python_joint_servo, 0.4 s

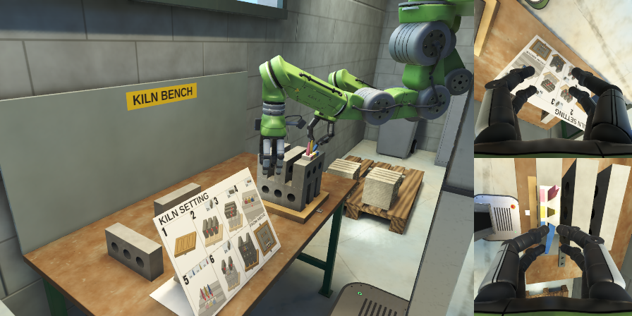R joints -31 -38 76 77 48 -123 72, 401 25 291, 18 22 -96, 98 5 19, 10, tips 18 -13 146, 18 13 146, -18 20 146, -18 -21 147. L joints 48 -20 93 40 119 149 18, 356 501 344, 0 0 -100, -60 80 0, 57, tips 19 36 146, 18 -37 147, -18 -36 147, -18 36 147. Torso joints 834. Base. Camera -46 1249 681, 53 -77 -35, -82 -58 3
right.servo_j([-0.546, -0.661, 1.326, 1.339, 0.839, -2.149, 1.253])
right.gripper.move(0.010)
right.move_thumb(0.018, -0.013, 0.146)
right.move_index(0.018, 0.013, 0.146)
right.move_middle(-0.018, 0.020, 0.146)
right.move_ring(-0.018, -0.021, 0.147)
left.servo_j([0.832, -0.355, 1.630, 0.704, 2.072, 2.604, 0.313])
left.gripper.move(0.057)
left.move_thumb(0.019, 0.036, 0.146)
left.move_index(0.018, -0.037, 0.147)
left.move_middle(-0.018, -0.036, 0.147)
left.move_ring(-0.018, 0.036, 0.147)
torso.move(0.834)
base.move(0.000, 0.000, 0.000)

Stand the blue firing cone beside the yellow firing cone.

right.servo_j([-0.489, -0.722, 1.264, 1.472, 0.860, -2.027, 1.086])
right.move_middle(-0.018, 0.021, 0.147)
left.servo_j([0.831, -0.354, 1.629, 0.704, 2.073, 2.603, 0.314])
left.move_index(0.018, -0.036, 0.147)
left.move_ring(-0.018, 0.035, 0.146)
